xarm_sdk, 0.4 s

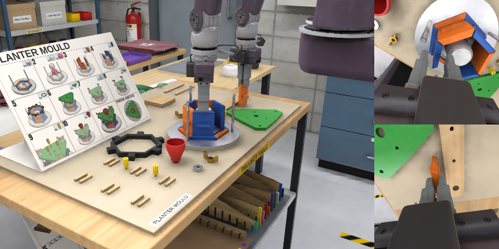R 449 -296 94, 0 0 -100, 100 0 0, 9. L 408 49 124, 0 0 -100, 49 -87 0, 31. Base. Camera -88 901 467, 50 -78 -38, -84 -54 0
right.set_servo_cartesian([449.1, -295.7, 93.9, -179.9, -0.1, 90.3])
right.set_gripper_position(80)
left.set_servo_cartesian([407.9, 48.8, 123.8, -179.9, -0.2, 29.1])
left.set_gripper_position(281)
base.move(0.0, 0.0, 0.0)

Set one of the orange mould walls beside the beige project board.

right.set_servo_cartesian([447.9, -295.9, 89.1, -180.0, -0.1, 90.3])
right.set_gripper_position(0)
left.set_servo_cartesian([407.7, 47.2, 107.1, -180.3, -0.2, 29.1])
base.move(0.0, -0.1, 0.0)
